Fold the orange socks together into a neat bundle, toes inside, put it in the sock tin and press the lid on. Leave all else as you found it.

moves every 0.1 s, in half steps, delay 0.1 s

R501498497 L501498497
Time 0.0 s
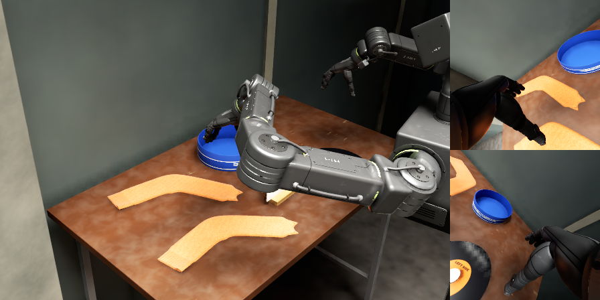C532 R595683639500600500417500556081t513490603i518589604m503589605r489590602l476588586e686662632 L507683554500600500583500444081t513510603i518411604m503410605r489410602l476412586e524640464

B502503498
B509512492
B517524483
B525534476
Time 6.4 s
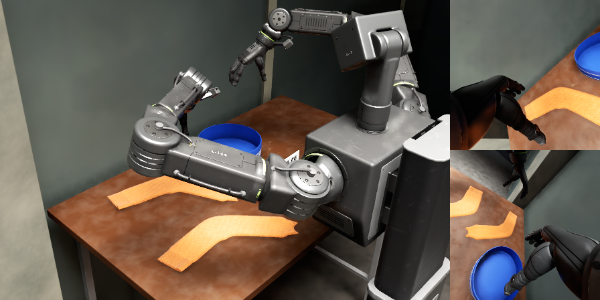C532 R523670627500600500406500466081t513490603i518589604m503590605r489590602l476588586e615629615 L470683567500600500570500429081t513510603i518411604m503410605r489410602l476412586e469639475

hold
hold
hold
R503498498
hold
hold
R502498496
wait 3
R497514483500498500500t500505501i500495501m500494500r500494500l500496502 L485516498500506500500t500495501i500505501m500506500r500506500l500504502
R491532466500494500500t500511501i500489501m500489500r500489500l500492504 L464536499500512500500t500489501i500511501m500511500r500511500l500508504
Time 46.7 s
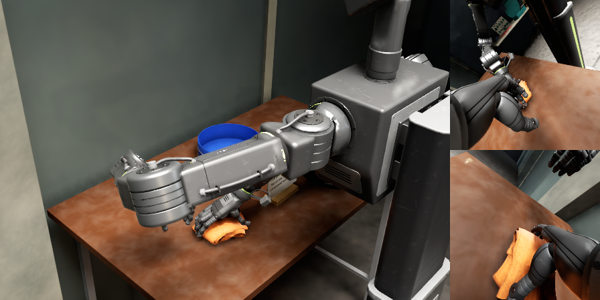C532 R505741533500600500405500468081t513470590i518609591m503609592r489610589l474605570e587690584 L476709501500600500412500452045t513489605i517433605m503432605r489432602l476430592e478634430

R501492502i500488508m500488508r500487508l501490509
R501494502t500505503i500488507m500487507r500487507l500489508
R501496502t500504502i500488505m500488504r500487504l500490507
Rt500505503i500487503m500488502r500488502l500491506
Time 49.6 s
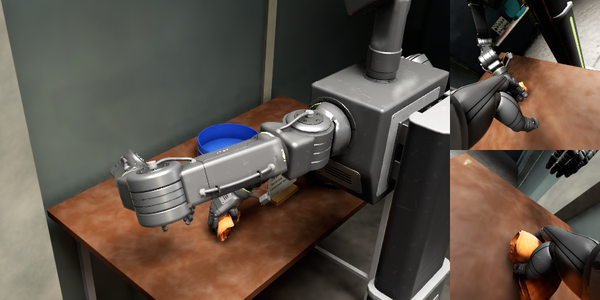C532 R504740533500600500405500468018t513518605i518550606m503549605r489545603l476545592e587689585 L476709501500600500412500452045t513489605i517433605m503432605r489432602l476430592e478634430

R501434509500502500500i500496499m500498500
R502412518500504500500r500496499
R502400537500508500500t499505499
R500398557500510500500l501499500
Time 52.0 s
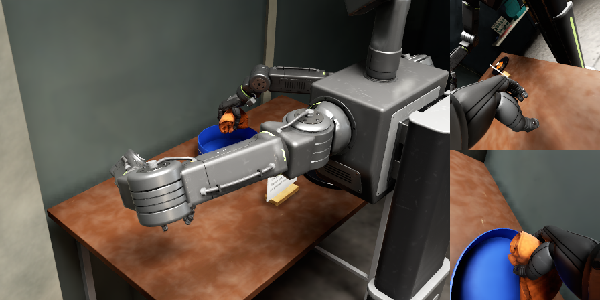C532 R508713634500600500405500530019t512517605i518549606m503548605r489543603l477543591e603665612 L476709501500600500412500452045t513489605i517433605m503432605r489432602l476430592e478634430

hold
R502500499
hold
hold
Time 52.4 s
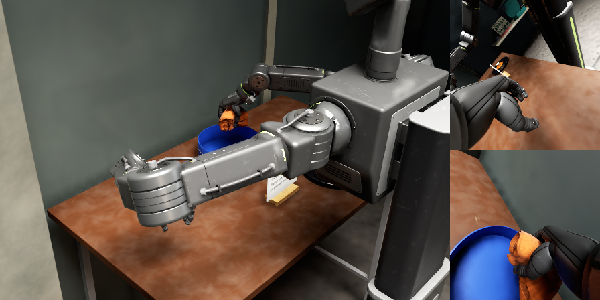C532 R508713637500600500405500532019t512517605i518549606m503548605r489543603l477543591e603665612 L476709501500600500412500452045t513489605i517433605m503432605r489432602l476430592e478634430

hold
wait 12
R506520501
R507544503
R506570506
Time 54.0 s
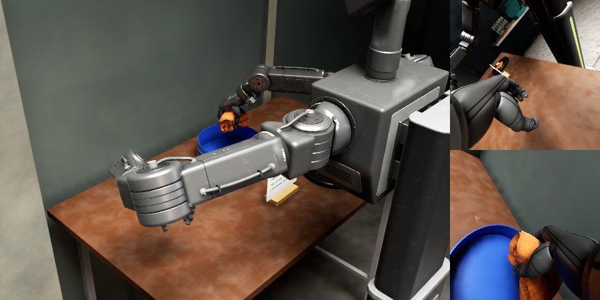C532 R508715637500600500405500532019t512517605i518549606m503548605r489543603l477543591e602665612 L476709501500600500412500452045t513489605i517433605m503432605r489432602l476430592e478634430

R506582506
R509584506500502500500
R509574504
R508558502
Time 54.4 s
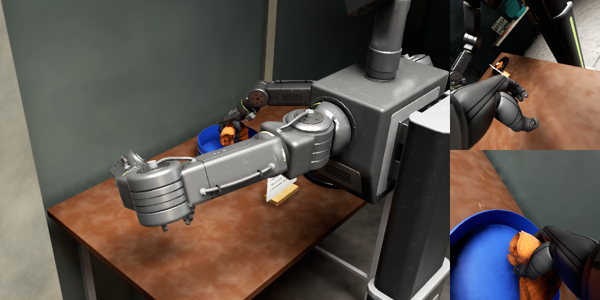C532 R509730638500600500405501532019t512517605i518549606m503548605r489543603l477543591e600670609 L476709501500600500412500452045t513489605i517433605m503432605r489432602l476430592e478634430

R507544500
R504526500
hold
hold
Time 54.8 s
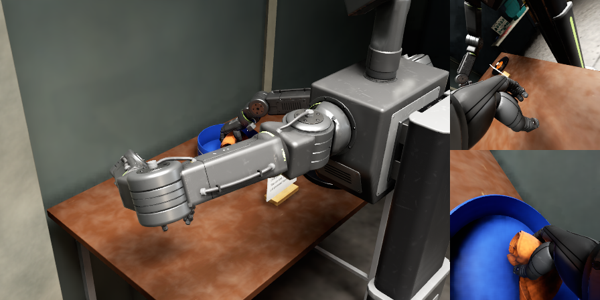C532 R509738639500600500405500532019t512517605i518549606m503548605r489543603l477543591e599673606 L476709501500600500412500452045t513489605i517433605m503432605r489432602l476430592e478634430

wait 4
Rt501501501i500503501m500505501r500504501l498505502
Rt500482500i500526500m499528501r498529502l493524502
Rt499464493i500545494m500546495r499553494l496551488
Rt499461488i499546488m500547489r498555486l500550481
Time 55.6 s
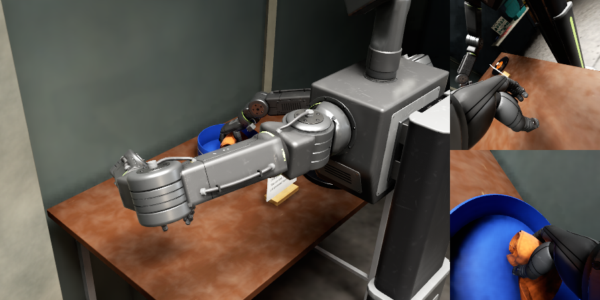C532 R509738639500600500405500532032t512512606i518557607m503557607r488553605l474551594e598674606 L476709501500600500412500452045t513489605i517433605m503432605r489432602l476430592e478634430

Rt499473488i499529488r502534486l504529484
Ri499516490r503514492l504510491
Rt502495495i500507495m500507495r503505497l502505494
Rt502498498l501504496
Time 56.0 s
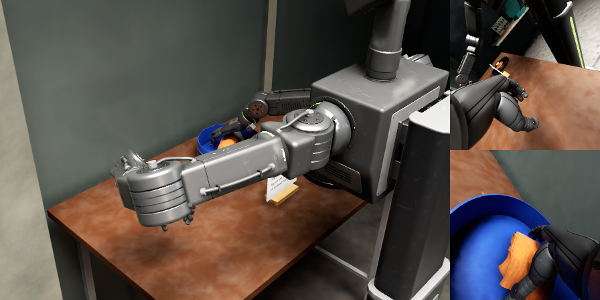C532 R509738639500600500405500532081t511474594i518603595m503603597r488606592l475599577e598674606 L476709501500600500412500452045t513489605i517433605m503432605r489432602l476430592e478634430

Rl500502499
Rl500501500
hold
Rl500501499
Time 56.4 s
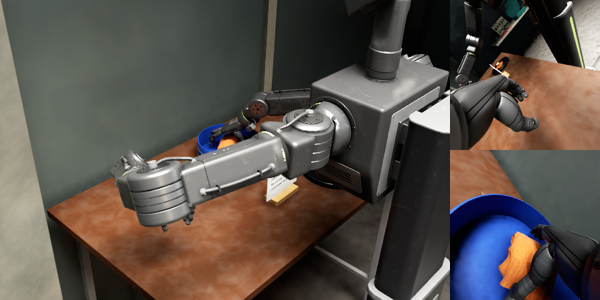C532 R509738639500600500405500533081t513472592i518607592m503607593r490608591l475603573e598674606 L476709501500600500412500452045t513489605i517433605m503432605r489432602l476430592e478634430

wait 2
R502486499
R503462501
R508434497
R523410491e543466532
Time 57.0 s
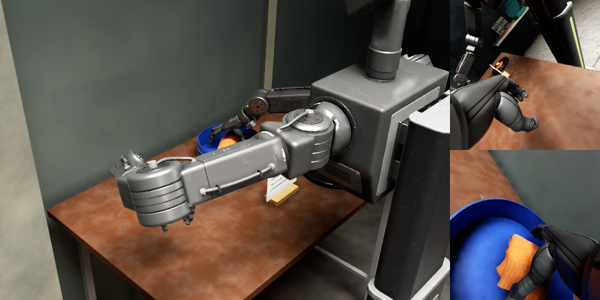C532 R509734639500600500405500533081t513472592i518607592m503607593r490608591l475603572e599673607 L476709501500600500412500452045t513489605i517433605m503432605r489432602l476430592e478634430

R548412482
R582436477
R609466475
R627488473
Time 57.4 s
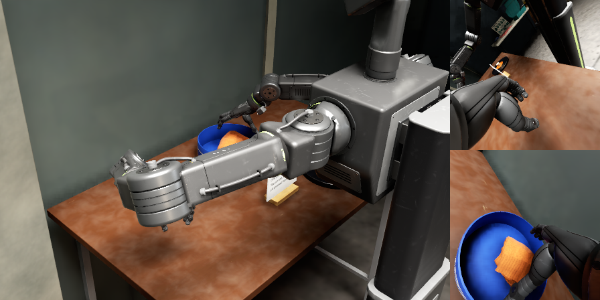C532 R519720636500600501406500533081t513472592i518607592m503607593r490608591l475603572e611668612 L476709501500600500412500452045t513489605i517433605m503432605r489432602l476430592e478634430

R630496471
R628500468
R624500465
R625500467
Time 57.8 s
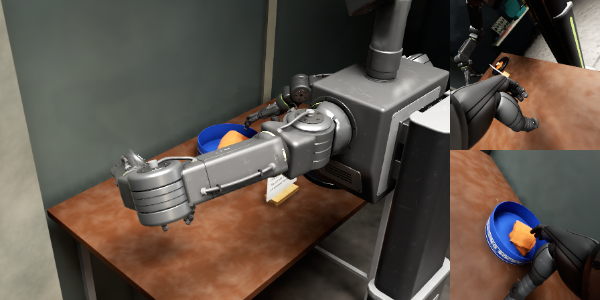C532 R542719630500600501406499533081t513472592i518607592m503607593r490608591l475603572e634664612 L476708501500600500412500452045t513489605i517433605m503432605r489432602l476430592e478634430

R625502470
R622504469
R621504467
R620502466
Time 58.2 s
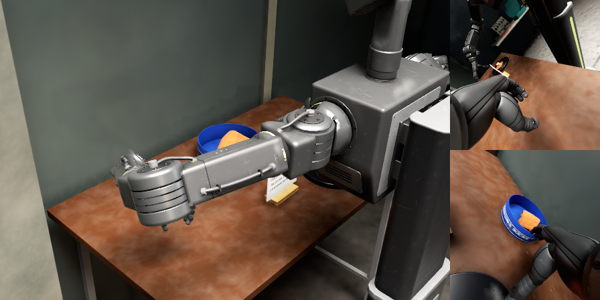C532 R561719626500600501405499533081t513472592i518607592m503607593r490608591l475603572e654654609 L476708501500600500412500452045t513489605i517433605m503432605r489432602l476430592e478634430

R622500465
R621498463
R608498466
R586498472
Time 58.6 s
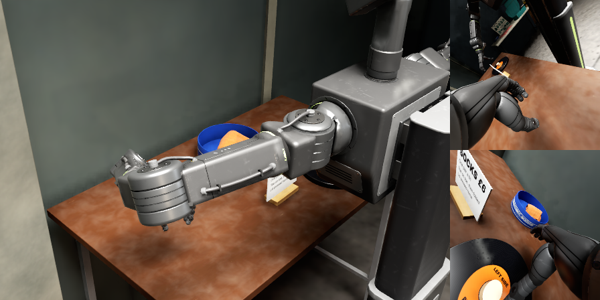C532 R585719619500600501405499533081t513472592i518607592m503607593r490608591l475603572e668637603 L476708501500600500412500452045t513489605i517433605m503432605r489432602l476430592e478634430

R557500481
hold
hold
hold
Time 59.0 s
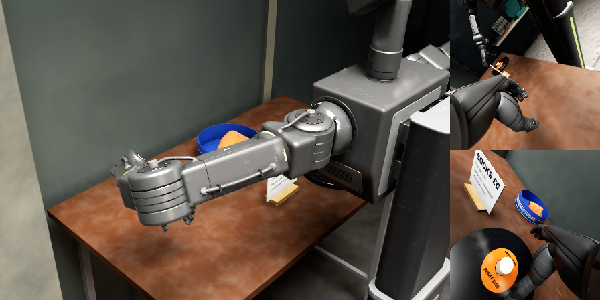C532 R594719616500600501405500532081t513472592i518607592m503607593r490608591l475603572e672627600 L476708501500600500412500452045t513489605i517433605m503432605r489432602l476430592e478634430

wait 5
R501500497
hold
hold
hold
R503524498t500505504i500495504m501495504r500493505l501495505
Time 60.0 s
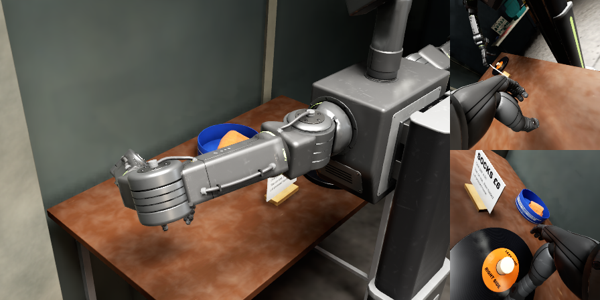C532 R594719616500600500405500532081t513472592i518607592m503607593r490608591l475603572e672627600 L476708501500600500412500452045t513489605i517433605m503432605r489432602l476430592e478634430

R505548497t500510507i500490508m501490508r500488508l502490510
R506564494t500511507i500489508m500489508r500487508l501490509
R504562495i500487508m500488508r500487507l500490508
R502552496t500504503i500486506m500487505r500488504l500490507
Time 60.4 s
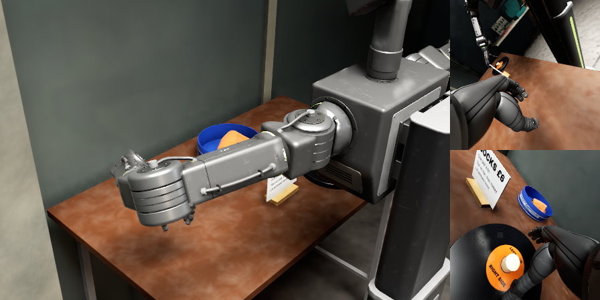C532 R594726615500600500405500533081t513480598i518598599m504599600r490597598l476595581e671632601 L476708501500600500412500452045t513489605i517433605m503432605r489432602l476430592e478634430

R501540497t500503502i500485504m500487503r500489502l500491506
R501524497t500504502i500489502m500488501r500489500l501491505
R501510497t500507503i500491500m500489500r500488500l501492504
Rt500511503i500496500m500490500r500495500l501492503
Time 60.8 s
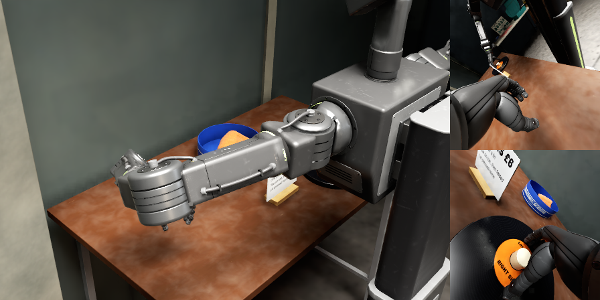C532 R594734615500600500405500532081t513485601i518582605m504585605r490584602l476584588e669638602 L476708501500600500412500452045t513489605i517433605m503432605r489432602l476430592e478634430

Rt500511502i500496500m500495500r500495500l500496502
Rt500509501i500496500m500497500l500497501
Rt500510500
Rt500508501i500496500m500496500
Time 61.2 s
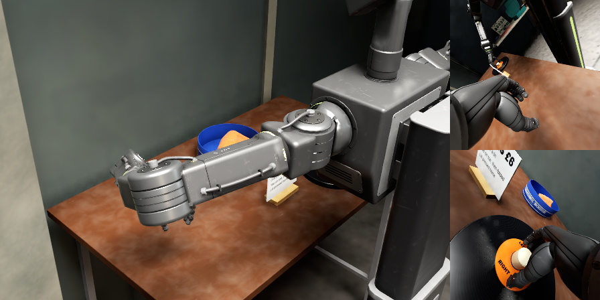C532 R594735615500600500405500533063t513498605i518575605m504574605r490574602l477576591e669639602 L476708501500600500412500452045t513489605i517433605m503432605r489432602l476430592e478634430

Rt500500499i500499500m500499500
R500498500t500502500
Rt500511500i500494500m500497500
Rt500501500i500501500m500501500
